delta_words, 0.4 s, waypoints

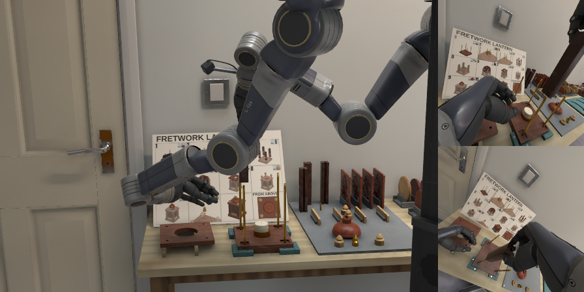R 55 252 1353, 0 100 0, -2 0 100, 9, tips 15 30 124, 15 62 125, 7 45 63, -10 43 56, -22 41 51. L -28 436 1368, 86 49 13, 2 22 -98, 11, tips 15 -34 124, 21 -60 126, 4 -60 125, -12 -60 122, -28 -62 109. Base. Camera 581, -1 21 98, 100 3 0

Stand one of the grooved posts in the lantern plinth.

R left 1 down 6 tipaway 0 close 9t502517495i502485495m500500500r500500500l501499501 L right 1 tipaway 0 close 1t500500500i500499500m500500500r500500500l500500500 B500500500
